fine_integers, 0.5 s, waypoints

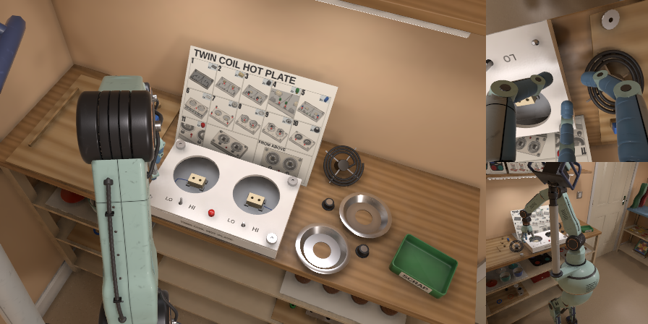R 374 208 102, 0 1 -100, 67 75 1, 43, tips 0 -29 147, 25 14 147, -26 15 146. Base. Camera -177 -218 1030, 57 17 -80, 35 -94 5
37388,20782,10233,11210,29343,151,4257,0,-2916,14692,2532,1425,14687,-2564,1488,14635,0,0,0

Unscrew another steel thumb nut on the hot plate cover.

40450,18998,11035,23718,20553,116,4273,0,-2913,14697,2500,1405,14612,-2618,1511,14628,4,-47,-2
